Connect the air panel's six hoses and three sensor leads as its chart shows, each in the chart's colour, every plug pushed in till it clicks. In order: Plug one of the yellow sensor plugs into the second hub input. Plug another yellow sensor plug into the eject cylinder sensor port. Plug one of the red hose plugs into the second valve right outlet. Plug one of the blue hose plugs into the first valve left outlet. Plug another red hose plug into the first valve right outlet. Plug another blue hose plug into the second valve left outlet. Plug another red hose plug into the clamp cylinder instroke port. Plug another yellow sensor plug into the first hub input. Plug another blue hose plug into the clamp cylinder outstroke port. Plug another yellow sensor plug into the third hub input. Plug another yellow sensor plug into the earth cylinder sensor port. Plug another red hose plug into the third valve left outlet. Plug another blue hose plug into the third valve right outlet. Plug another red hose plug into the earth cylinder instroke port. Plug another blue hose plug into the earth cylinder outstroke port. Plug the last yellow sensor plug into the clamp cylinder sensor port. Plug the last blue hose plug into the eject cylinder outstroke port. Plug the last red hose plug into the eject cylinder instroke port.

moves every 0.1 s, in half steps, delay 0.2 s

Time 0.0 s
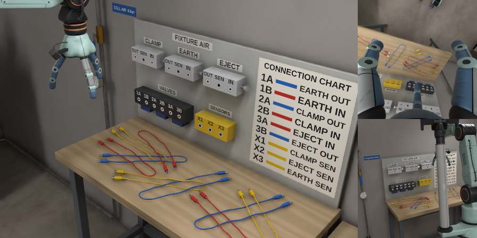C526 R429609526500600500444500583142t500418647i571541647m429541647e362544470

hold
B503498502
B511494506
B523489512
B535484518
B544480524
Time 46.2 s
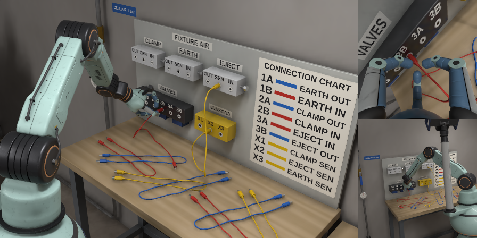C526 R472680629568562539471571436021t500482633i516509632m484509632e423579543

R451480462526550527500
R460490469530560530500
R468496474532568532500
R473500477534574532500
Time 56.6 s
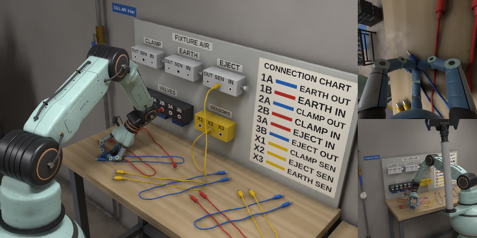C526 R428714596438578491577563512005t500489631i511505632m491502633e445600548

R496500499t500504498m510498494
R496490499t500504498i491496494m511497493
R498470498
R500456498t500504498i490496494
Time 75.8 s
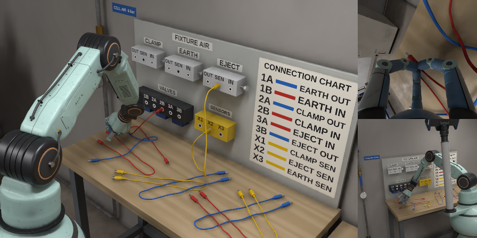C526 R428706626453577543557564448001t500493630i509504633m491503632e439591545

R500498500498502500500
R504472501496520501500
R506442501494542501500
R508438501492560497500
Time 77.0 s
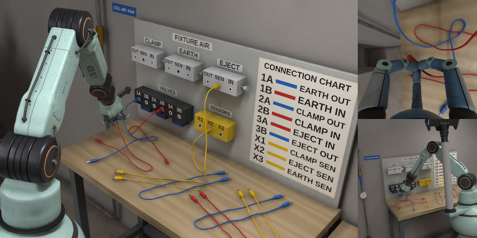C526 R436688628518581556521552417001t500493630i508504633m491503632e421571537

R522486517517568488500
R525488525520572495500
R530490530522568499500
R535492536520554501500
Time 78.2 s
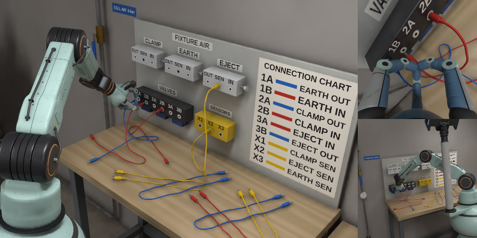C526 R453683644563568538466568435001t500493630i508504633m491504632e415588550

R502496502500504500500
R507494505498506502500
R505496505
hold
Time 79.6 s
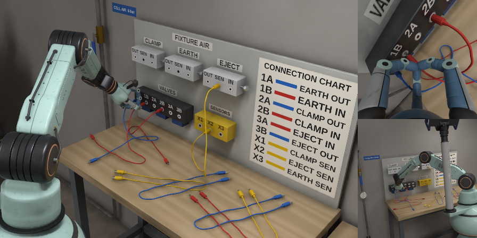C526 R455683646563569536463567436001t500493630i508504633m491504632e416591551

R502500502
hold
R499498496
R495498491
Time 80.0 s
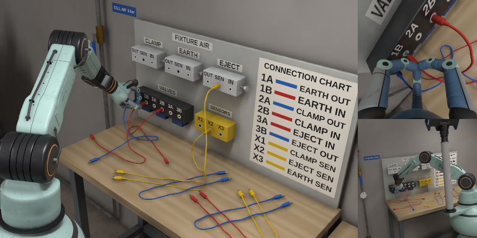C526 R455683646563569536464567436001t500493630i508504633m491504632e416590551

R493498491
hold
R498500500
R501502504
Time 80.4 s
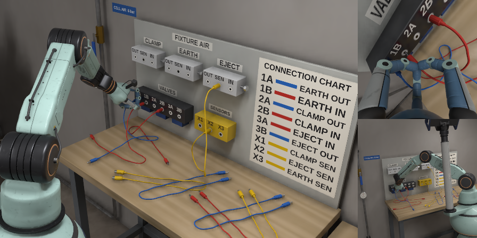C526 R454682644563569536464567436001t500493630i508504633m491504632e415589550

R503506506
R503508508
R505504507
R505498505
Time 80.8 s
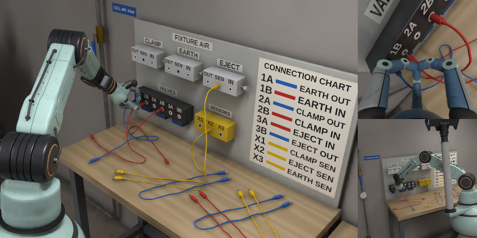C526 R455683645563569536463567436001t500493630i508504633m491504632e415591551

hold
hold
R502500502
hold
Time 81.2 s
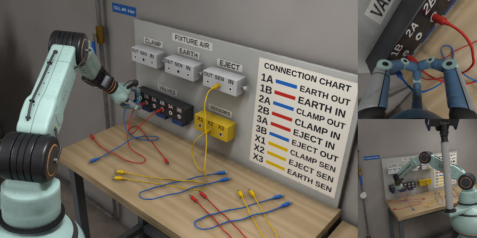C526 R455683646563569536464567436001t500493630i508504633m491504632e416591552

hold
hold
R502498504
R505498505
R509500509
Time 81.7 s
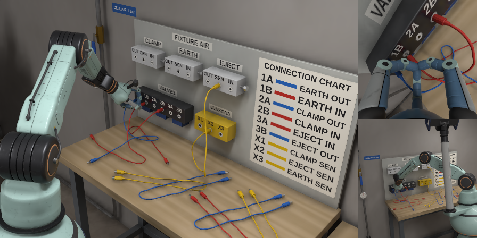C526 R456683646563569536464567436001t500493630i508504633m491504632e416591552

R512500513
R514500512
R514500512
R516500516
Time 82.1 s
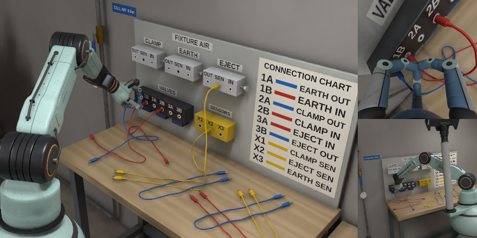C526 R457683648563569536463567436001t500494630i508505633m491505632e416593552

R518500516
R516500514
R516500514
R514502514m510493494
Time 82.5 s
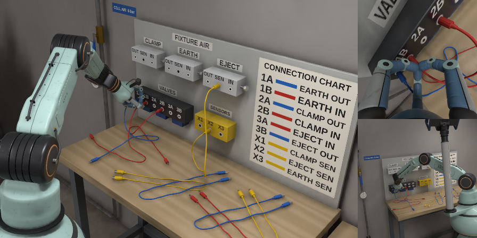C526 R458683649563569536463567436001t500495629i509506632m491506632e417594553

R514502512i489492493
R507502505m510492494
R499502496
R495502493
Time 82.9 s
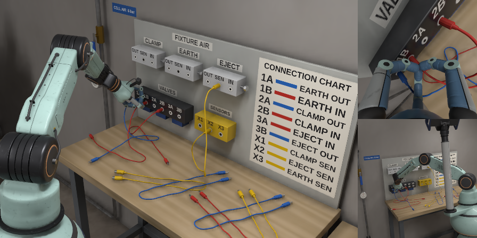C526 R458683649563569536463567436001t500495629i509506632m492507632e417594553

R495502491
R495500493
Rt500504498m511495492
hold
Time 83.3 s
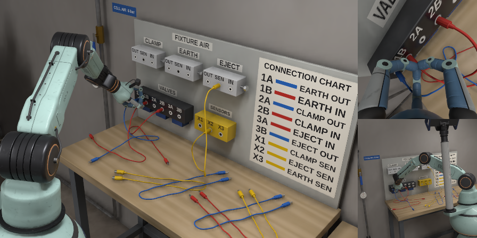C526 R457683648563569536464567436001t500492630i508503633m491503633e417592552

hold
Rt500503498i491497493m510497493
Rt500497500i497500496m503501496
Rt500491502i505505499m495505499
Rt500490503i508506500m493506500
Rt500492502i509507501m491507501
Ri505504501m495503501
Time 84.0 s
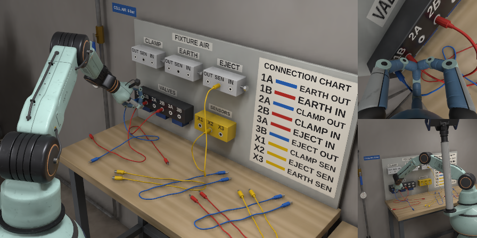C526 R457683648563569536464567436010t500485632i511506632m489506632e416592552

R500502500i502501500
hold
R487490490
R464470468
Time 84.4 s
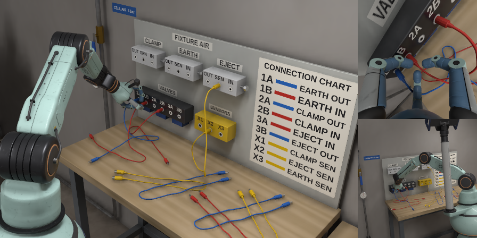C526 R457683647563569536463567436021t500482633i516509633m484509633e416592552

R450456444498498500500
R453458417494494499500
R463464400490492499500
R474470388490490499500
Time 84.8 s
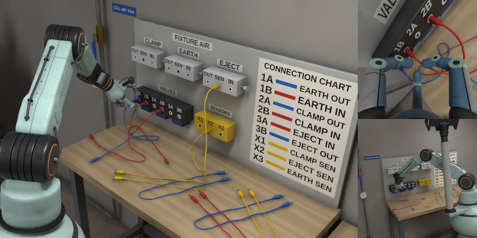C526 R448675636562569537466567434021t500482633i516509633m484509633e413579544

R487476383490492501500
R502484377492494501500
R520492374494498501500
R535498377494500503500
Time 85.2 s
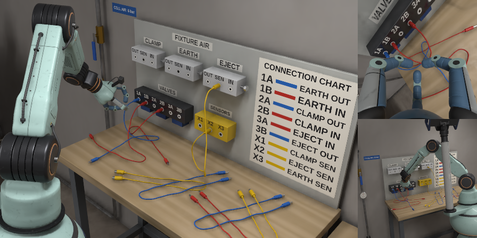C526 R444670615560571537470563429021t500482633i516509633m484509633e413562529

R547502383497504504500
R558506386499508506500
R567512393499512506500
R574514398501516506500
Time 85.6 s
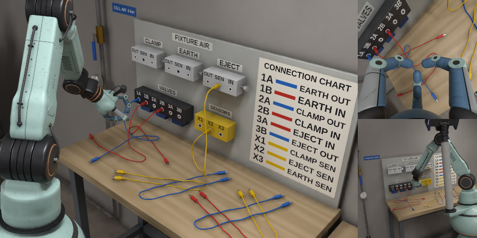C526 R454670586558573536468561428021t500482633i516509633m484509633e418553514

R579518405501518506500
R583522409503522508500
R592524414503526508500
R594524419503528508500
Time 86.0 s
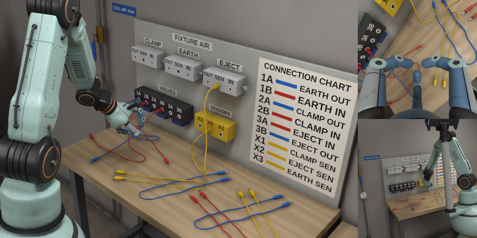C526 R468674567559575530457560433021t500482633i516509633m484509633e425550506

R599528425505528507500
R602530430507528507500
R607532438507528507500
R610536446507526505500
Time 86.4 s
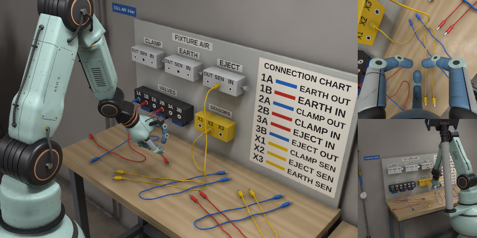C526 R492680548559578521439559447021t500482633i516509633m484509633e435552505

R611538455509524505500
R614538465510522503500
R616540477510518503500
R614542491510514501500
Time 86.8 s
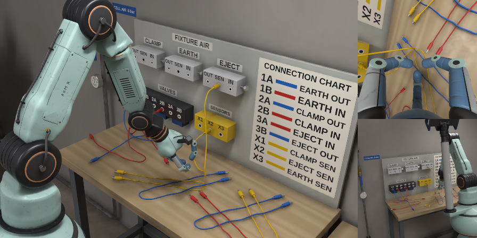C526 R516688537558580515428559463021t500482633i516509633m484509633e450559506

R612544508510510499500
R606546527510506497500
R582540542510502497500
R548532558507500495500
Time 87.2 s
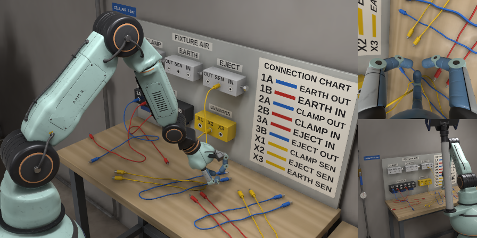C526 R537696537558580516425560473021t500482633i516509633m484509633e466572508

R509524567505498495500
R472514568
R450508565
R439506562
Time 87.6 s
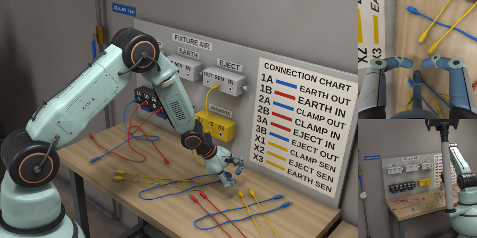C526 R543703551560578519426563475021t500482633i516509633m484509633e468580514

R437506560
R435506559
R449504545
R475502521
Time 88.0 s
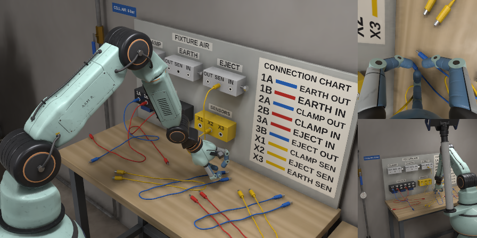C526 R532704562561577520427564475021t500482633i516509633m484509633e462580522

hold
hold
hold
hold
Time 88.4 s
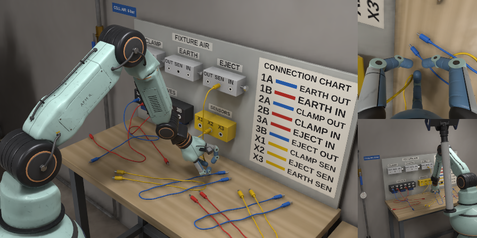C526 R527705566561577520427564475021t500482633i516509633m484509633e460580524

hold
hold
hold
hold
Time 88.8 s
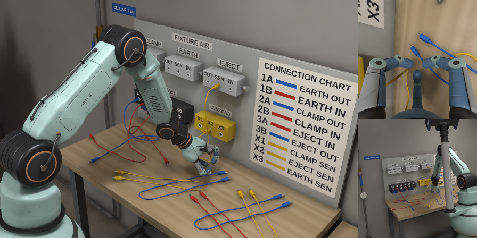C526 R527705566560577520427564475021t500482633i516509633m484509633e460580524

hold
hold
hold
R517516506
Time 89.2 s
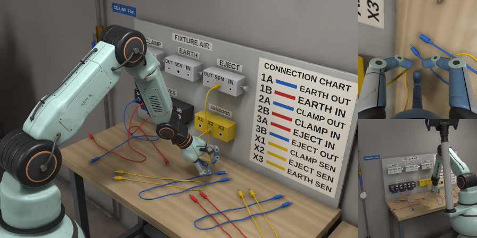C526 R527705566560577520427564475021t500482633i516509633m484509633e460580524

R534530510
R536534510
R529530508
R519526506
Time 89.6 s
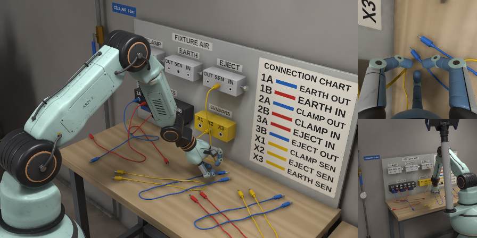C526 R532710568560577520427563475021t500482633i516509633m484509633e464586526

R509522505
R504514501
hold
Rt500505500i496499501m504499501
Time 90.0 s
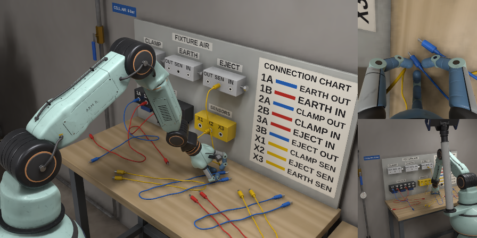C526 R535714569560577520427564475019t500482633i516508632m484507632e466590527

hold
Rt500505500i496500501m505500500
Rt500505500i495499500m506499500
Rt500504500i495499500
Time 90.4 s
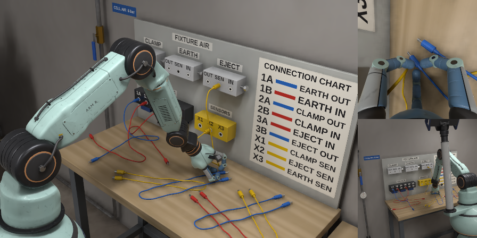C526 R535714569560577520427563475011t500487633i513505633m487505633e466590527

Rt500499500i495499500m505499500
Rt500501499i498500499m502500499
Rt500504498i494498496m506498496
Rt500505497i493498495m506498495
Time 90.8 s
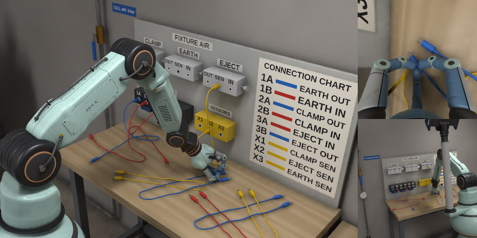C526 R535714569560577520427564475008t500487632i512504633m490504633e466590527

R500504502t500504498i494499496m506499496
hold
R502502502t500503499i493498496m506498496
R502498502t500503499i492498495m507498495
